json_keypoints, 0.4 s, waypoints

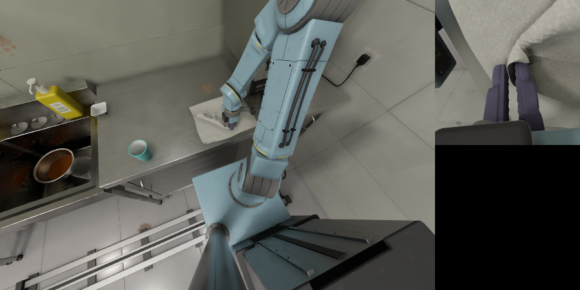R 334 -37 26, -16 2 -99, 99 0 -16, 8. Camera -2 162 608, 42 -16 -90, -36 -93 0
{"arm": {"points": [352.7, -38.9, 144.5, 320.0, -36.8, 28.2, 347.7, -36.6, 23.8]}}

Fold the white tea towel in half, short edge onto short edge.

{"arm": {"points": [336.1, -39.0, 146.4, 299.3, -37.5, 30.7, 335.2, -37.4, 25.1]}}
